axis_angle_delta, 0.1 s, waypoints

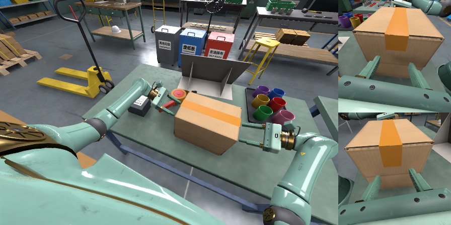R 508 -163 896, 7 91 -41, 98 0 18, 70. L 504 176 898, 8 -91 -42, -98 0 -18, 70. Base. Head 26 52. Camera 137 33 1358, 55 27 -79, 44 -90 0

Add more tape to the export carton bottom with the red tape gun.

right rotation: -0.44 0.75 0.50 0.5
left position: 0.7 0.4 0.0; rotation: 0.49 0.55 0.68 7.4; gripper: 5.6
base: 0.0 0.0 0.0
head: -0.4 0.0
